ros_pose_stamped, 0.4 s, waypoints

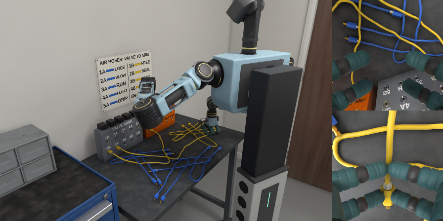R 327 -31 854, 0 1 -100, 100 3 0, 0, tips 19 -6 110, 19 8 110, -19 11 109, -19 -11 109. L 303 371 1030, 0 0 -100, 0 100 0, 34, tips 19 25 110, 19 -25 109, -19 -25 109, -19 25 110. Base. Camera -719 779 1549, 83 -41 -37, -45 -90 -2
right_pose: {position: {x: 0.3265, y: -0.0306, z: 0.8545}, orientation: {x: -0.696, y: -0.718, z: -0.003, w: 0.001}}
right_gripper: {position: 0.0000}
right_thumb: {thumb_x: 0.0186, thumb_y: -0.0064, thumb_z: 0.1099}
right_index: {index_x: 0.0186, index_y: 0.0077, index_z: 0.1096}
right_middle: {middle_x: -0.0186, middle_y: 0.0109, middle_z: 0.1086}
right_ring: {ring_x: -0.0186, ring_y: -0.0111, ring_z: 0.1087}
left_pose: {position: {x: 0.3029, y: 0.3714, z: 1.0299}, orientation: {x: 0.000, y: 1.000, z: 0.000, w: 0.001}}
left_gripper: {position: 0.0340}
left_thumb: {thumb_x: 0.0186, thumb_y: 0.0251, thumb_z: 0.1096}
left_index: {index_x: 0.0186, index_y: -0.0251, index_z: 0.1094}
left_middle: {middle_x: -0.0186, middle_y: -0.0251, middle_z: 0.1094}
left_ring: {ring_x: -0.0186, ring_y: 0.0251, ring_z: 0.1095}
base: {forward: 0.0000, left: 0.0000, turn_left: 0.000}

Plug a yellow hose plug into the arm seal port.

right_pose: {position: {x: 0.3274, y: -0.0288, z: 0.8785}, orientation: {x: -0.697, y: -0.717, z: 0.003, w: -0.002}}
right_thumb: {thumb_x: 0.0186, thumb_y: 0.0032, thumb_z: 0.1019}
right_index: {index_x: 0.0186, index_y: -0.0063, index_z: 0.0981}
right_middle: {middle_x: -0.0186, middle_y: -0.0016, middle_z: 0.0991}
right_ring: {ring_x: -0.0186, ring_y: 0.0014, ring_z: 0.0992}
left_pose: {position: {x: 0.3029, y: 0.3719, z: 1.0294}, orientation: {x: 0.000, y: 1.000, z: 0.000, w: 0.001}}
left_gripper: {position: 0.0345}
left_thumb: {thumb_x: 0.0186, thumb_y: 0.0256, thumb_z: 0.1095}
left_index: {index_x: 0.0186, index_y: -0.0255, index_z: 0.1095}
left_middle: {middle_x: -0.0186, middle_y: -0.0258, middle_z: 0.1098}
left_ring: {ring_x: -0.0186, ring_y: 0.0257, ring_z: 0.1098}
base: {forward: 0.0001, left: 0.0004, turn_left: 0.000}
